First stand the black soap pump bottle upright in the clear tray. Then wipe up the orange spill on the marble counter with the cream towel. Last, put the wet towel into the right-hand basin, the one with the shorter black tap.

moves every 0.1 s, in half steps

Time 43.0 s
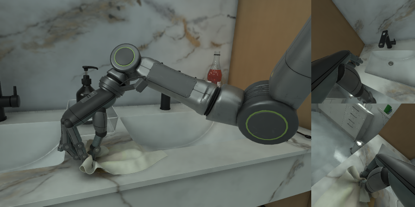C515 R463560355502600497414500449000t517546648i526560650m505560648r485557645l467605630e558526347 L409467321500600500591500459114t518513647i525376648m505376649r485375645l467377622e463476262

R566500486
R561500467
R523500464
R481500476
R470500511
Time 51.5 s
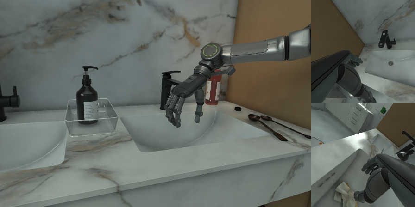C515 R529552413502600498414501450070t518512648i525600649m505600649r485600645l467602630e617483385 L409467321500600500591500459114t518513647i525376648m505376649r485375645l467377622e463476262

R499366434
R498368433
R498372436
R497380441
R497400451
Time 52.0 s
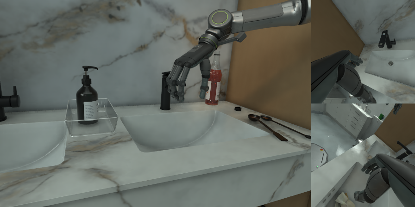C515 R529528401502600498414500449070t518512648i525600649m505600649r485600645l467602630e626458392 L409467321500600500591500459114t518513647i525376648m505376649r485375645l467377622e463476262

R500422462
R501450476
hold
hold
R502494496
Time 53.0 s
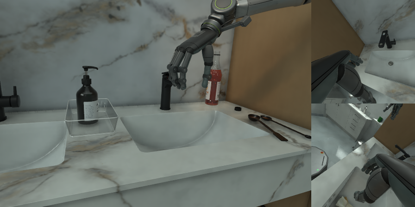C515 R529520397502600497414500449070t518512648i525600649m505600649r485600645l467602630e627443395 L409467321500600500591500459114t518513647i525376648m505376649r485375645l467377622e463476262

hold
hold
hold
hold
hold
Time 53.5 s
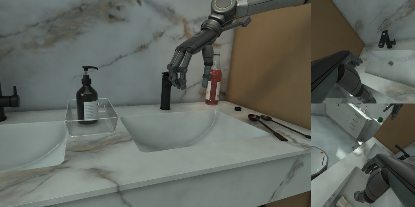C515 R529520397502600497414500449070t518512648i525600649m505600649r485600645l467602630e627443395 L409467321500600500591500459114t518513647i525376648m505376649r485375645l467377622e463476262

hold
hold
hold
hold
hold
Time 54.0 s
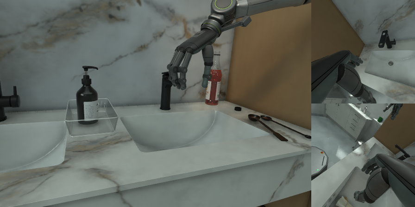C515 R529520397502600497414500449070t518512648i525600649m505600649r485600645l467602630e627443395 L409467321500600500591500459114t518513647i525376648m505376649r485375645l467377622e463476262

done
